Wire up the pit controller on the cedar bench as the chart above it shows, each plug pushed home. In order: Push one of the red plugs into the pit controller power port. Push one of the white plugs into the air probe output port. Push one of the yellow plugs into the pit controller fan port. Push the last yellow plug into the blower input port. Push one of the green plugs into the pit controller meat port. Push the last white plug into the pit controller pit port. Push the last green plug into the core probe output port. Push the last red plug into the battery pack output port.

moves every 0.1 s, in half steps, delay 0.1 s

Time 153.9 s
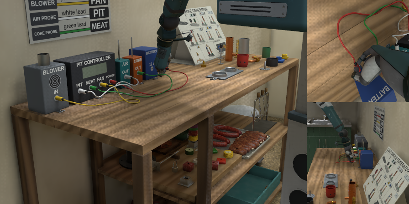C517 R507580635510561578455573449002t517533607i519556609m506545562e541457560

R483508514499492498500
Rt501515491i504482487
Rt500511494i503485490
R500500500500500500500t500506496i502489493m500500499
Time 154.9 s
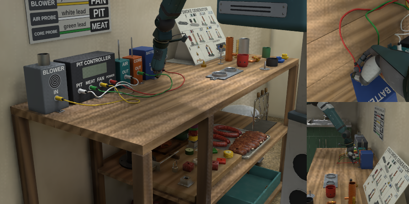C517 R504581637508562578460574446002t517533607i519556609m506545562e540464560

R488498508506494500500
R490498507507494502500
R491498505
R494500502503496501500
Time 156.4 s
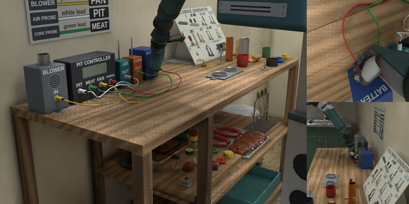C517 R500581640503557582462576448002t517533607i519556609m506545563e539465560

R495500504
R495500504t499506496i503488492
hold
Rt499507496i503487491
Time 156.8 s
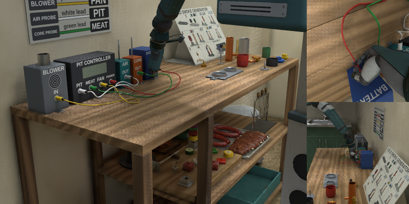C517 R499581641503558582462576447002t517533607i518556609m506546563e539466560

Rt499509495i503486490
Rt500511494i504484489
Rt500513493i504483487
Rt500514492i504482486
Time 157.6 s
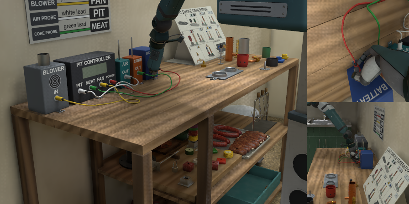C517 R499581641503558582462576447002t517533607i519556609m506546563e539467560

R494496506
R492496507
R490496507
R488494510
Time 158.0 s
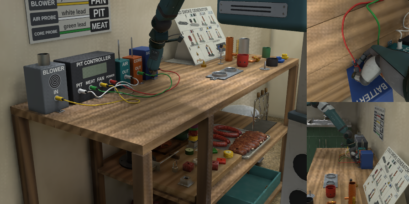C517 R499581641503558582462576447002t517533607i519556609m506546563e539467560

R489494512
R490494514
R492496513
R491496511
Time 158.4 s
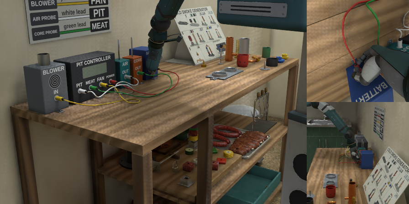C517 R498581642503558581462576447002t517533607i519556609m506546563e538469559

hold
R488494510
hold
R489492512
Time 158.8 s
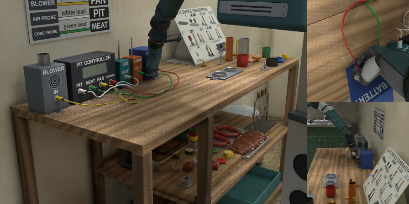C517 R497581642503558581462576447002t518533607i519556608m506546563e538469559

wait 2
R494496508t499508496i502489493
R497498505t499500500i500499500
R501498502t500498500i500502500
R502498499t500495502i500504500
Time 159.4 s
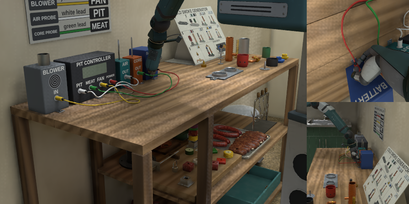C517 R497581642502558582462576447002t518533607i519556609m506546563e538469559

R503496491t499491500i499512499m500499503
R506488479t499491501i498512499m500499506
R511470461t499498498i499507499
R521454447500498500500t500501499m500500506
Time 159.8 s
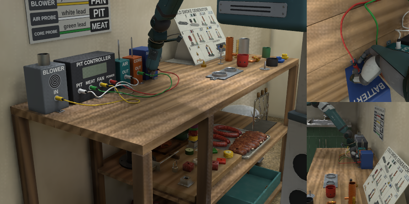C517 R498580640502557582462576448015t518525607i518566608m507545565e538465559

R536442440i500499500m500500505
R548438441t500501500m500499505
R558440444497504499500
R561446449497506499500
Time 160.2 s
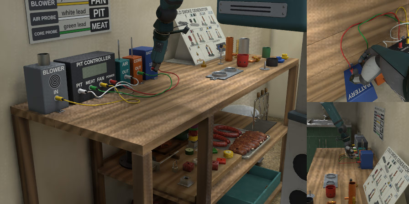C517 R503571630501557582462576448015t518526606i517568608m506544572e539446556

R558456458
R549464470500504500500
R536474480500504500500
R522484489
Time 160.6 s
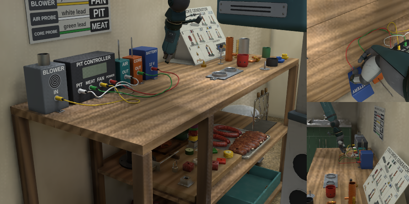C517 R515559619504557582461576448014t517526607i517568608m506543574e545431552

R511494494
hold
hold
hold
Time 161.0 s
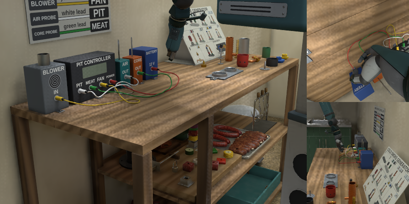C517 R518557617505557582460576449014t517526607i517568608m506543574e546428551

hold
hold
hold
hold
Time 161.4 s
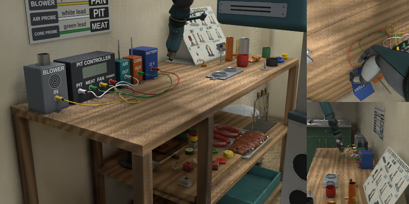C517 R518557617505557582460576449014t517526607i517568608m506543574e546428551

hold
hold
hold
hold
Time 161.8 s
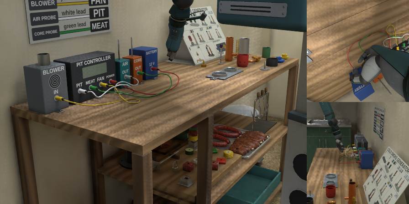C517 R518557617505557582460576449014t517526607i517568608m506543574e546428551

done
